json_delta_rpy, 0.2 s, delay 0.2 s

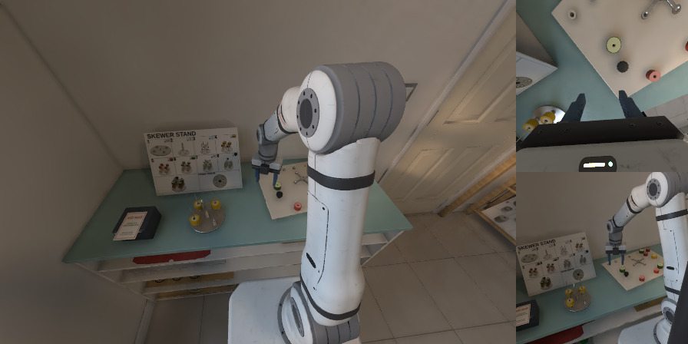R 504 64 143, -1 1 -100, -39 -92 0, 62. Base. Camera 6 143 671, 72 -6 -69, -9 -100 0

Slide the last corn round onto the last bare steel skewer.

{"arm": {"position": {"x": 16.3, "y": -47.7, "z": -3.6}, "rotation": {"roll": -0.1, "pitch": 0.4, "yaw": -2.4}}}
